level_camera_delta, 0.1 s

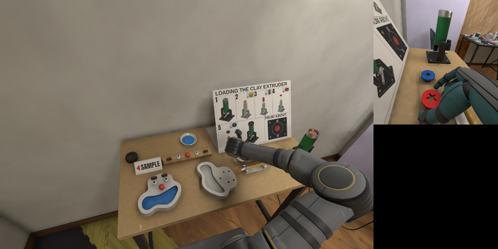R 314 614 506, 16 82 55, 96 0 -28, 33, tips 13 8 105, 13 70 106, 5 37 62. Base. Camera 637, 0 64 76, 100 0 0

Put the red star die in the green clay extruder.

R500500500500500500495t500505500i500496500m500500500 B500500500
